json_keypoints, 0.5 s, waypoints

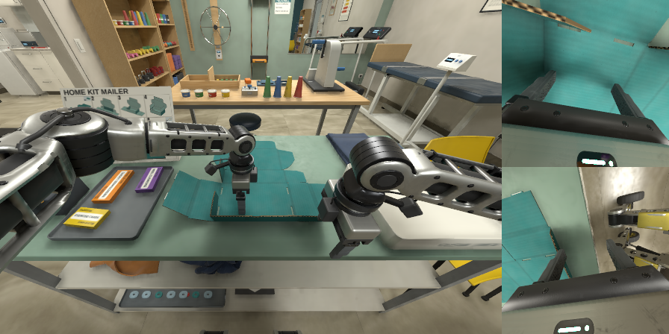R 316 -175 92, 4 1 -100, -100 -1 -4, 76. L 482 27 24, 0 0 -100, 100 0 0, 104. Base. Head 0 40. Camera 125 0 448, 77 0 -64, 0 -100 0
{"right": {"points": [311.1, -177.1, 211.6, 363.7, -175.1, 93.7, 268.2, -175.7, 89.8]}, "left": {"points": [482.2, 26.4, 143.8, 543.7, 26.9, 23.5, 419.6, 26.6, 24.1]}, "base": [0.0, 0.0, 0.000], "head": [0.000, 0.699]}

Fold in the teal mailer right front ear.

{"right": {"points": [308.3, -188.7, 164.0, 360.3, -188.7, 45.7, 264.8, -189.4, 42.4]}, "left": {"points": [481.5, 26.8, 120.8, 543.6, 27.1, 0.8, 419.5, 26.7, 0.8]}, "base": [-0.1, -0.1, 0.000], "head": [-0.001, 0.699]}
